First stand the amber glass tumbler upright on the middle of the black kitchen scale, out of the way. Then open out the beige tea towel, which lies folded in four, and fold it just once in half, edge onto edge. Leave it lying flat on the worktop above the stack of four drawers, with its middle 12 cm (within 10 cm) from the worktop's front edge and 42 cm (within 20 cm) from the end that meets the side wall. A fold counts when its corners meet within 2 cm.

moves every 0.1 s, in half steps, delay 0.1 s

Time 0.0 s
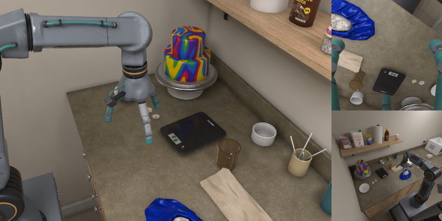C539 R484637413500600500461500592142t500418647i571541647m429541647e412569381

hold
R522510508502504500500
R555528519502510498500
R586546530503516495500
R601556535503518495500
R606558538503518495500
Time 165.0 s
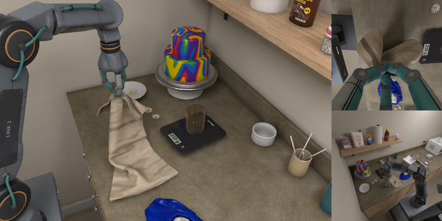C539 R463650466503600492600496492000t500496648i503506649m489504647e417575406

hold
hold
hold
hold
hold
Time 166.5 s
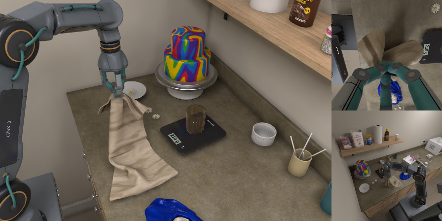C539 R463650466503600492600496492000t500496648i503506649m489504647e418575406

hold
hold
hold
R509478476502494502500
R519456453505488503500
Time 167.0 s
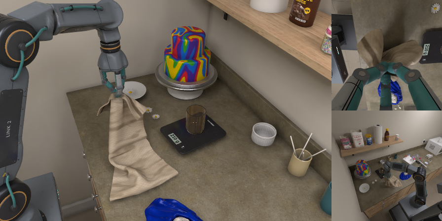C539 R463650466503600492600496493000t500496648i503506649m489504647e417575405

R528438435505482503500
R530432429507480503500
R530432429507480503500
R530434427507482505500
R532442424505480505500
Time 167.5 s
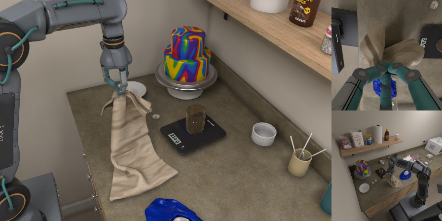C539 R468638453502600497600498505000t500496648i503506649m489504647e415571394

R533452422505478505500
R533468422507476503500
R532482424507476503500
R532494426506474501500
R532502428506474501500
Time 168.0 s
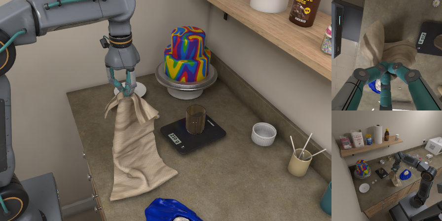C539 R474631439499600502598500519000t500496648i503506649m489504647e413570388

R532508426506474501500
R529508431507476503500
R520506449
R511502473502490500500
hold
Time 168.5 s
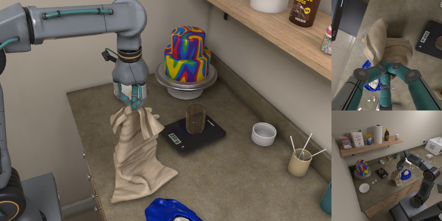C539 R480632425497600507593500536000t500496648i503506649m489504647e413569383

hold
R500500498498500500500
hold
hold
hold
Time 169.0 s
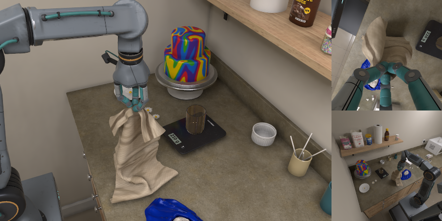C539 R480632424497600506593500537000t500496648i503506649m489504647e413569383

hold
hold
hold
hold
hold
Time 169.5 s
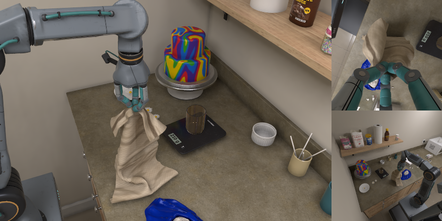C539 R480632424497600506593500537000t500496648i503506649m489504647e413569383

hold
hold
hold
hold
hold
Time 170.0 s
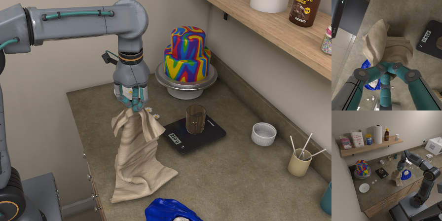C539 R480632424497600506593500537000t500496648i503506649m489504647e413569383

hold
hold
hold
hold
hold
hold
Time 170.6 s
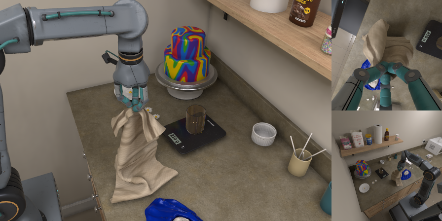C539 R480632424497600506593500537000t500496648i503506649m489504647e413569383

hold
R485500538495510497500
R468500576489518494500
R454504607484526493500
R450508614484528493500
